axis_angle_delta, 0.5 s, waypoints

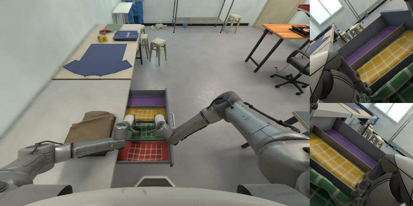R 548 -13 766, 16 5 -99, 98 9 17, 0, tips 17 41 134, 26 55 136, 6 55 135, -11 51 132. L 548 160 764, 17 -2 -99, -98 9 -17, 0, tips 17 -41 136, 26 -53 135, 6 -55 135, -11 -51 132. Base. Head 0 52. Camera 131 1 1550, 62 0 -79, 0 -100 0

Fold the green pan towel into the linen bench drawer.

right position: -2.5 -0.1 -0.8; rotation: -0.01 1.00 0.00 3.6; gripper: 0.0; thumb: 0.2 2.0 -0.8; index: -0.4 -1.2 -0.5; middle: 0.0 -0.5 -0.2; ring: 0.0 0.1 0.0
left position: -2.4 0.0 -0.9; rotation: 0.07 1.00 0.01 3.4; thumb: 0.3 -2.4 -0.8; index: -0.4 1.1 -0.5; middle: 0.0 0.6 -0.3; ring: 0.0 -0.1 0.0
base: 0.0 0.0 0.0
